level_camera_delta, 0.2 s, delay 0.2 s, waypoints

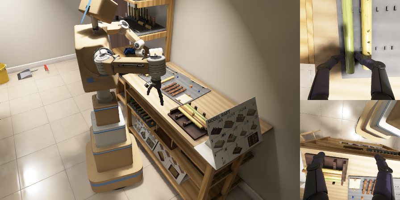R 37 807 1088, -2 100 -5, -61 3 79, 126, tips 0 -74 146, 0 74 147. L -36 983 1747, 20 97 16, 61 0 -79, 24, tips 0 20 146, 0 -20 146. Base. Camera 1010, 0 60 80, 100 -1 0

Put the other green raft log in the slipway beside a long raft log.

R500500500t500500500i500500500 L500500500500499501482t500495499i500507499 B500500500
